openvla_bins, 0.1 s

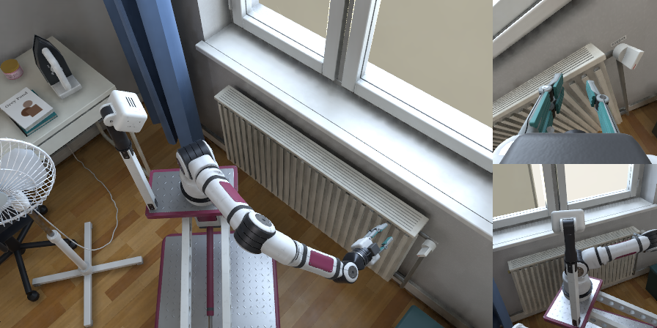R 486 249 1587, 70 -40 59, 53 85 -4, 40. Camera 2184, -6 -56 -83

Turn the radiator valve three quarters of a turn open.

138 145 124 132 142 131 85
